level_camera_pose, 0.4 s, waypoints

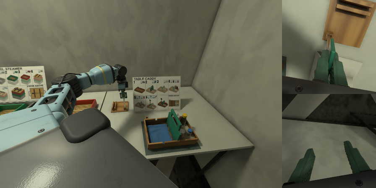R 529 343 -195, 8 100 3, -43 1 90, 55. L -141 441 613, 0 100 0, -11 0 99, 5. Base. Head 40 35. Camera 608, 0 57 82, 100 0 0
R632586201508600503457501590055 L465610403500600500489500599005 B500500500 E500500

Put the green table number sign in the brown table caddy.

R632586201508600504457500590055 L465605403500600500489500599000
